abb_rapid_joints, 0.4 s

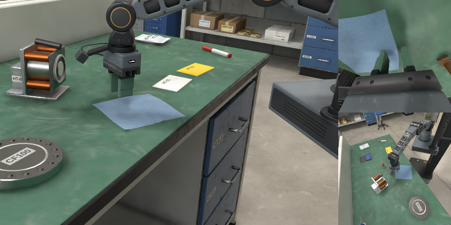R joints -73 67 45 0 68 -35, 239 600 28, 0 -1 -100, 95 32 -1, 32. Torso joints 473. Camera -713 803 387, 87 -31 -40, -31 -95 7
MoveAbsJ [-73.4,66.8,45.2,0.1,68.4,-35.1], vmax, fine, tool0;
g_MoveTo 32.3;
Set_torso [473.3];

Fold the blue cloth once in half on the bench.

MoveAbsJ [-73.3,66.9,45.4,0.0,68.0,-35.1], vmax, fine, tool0;
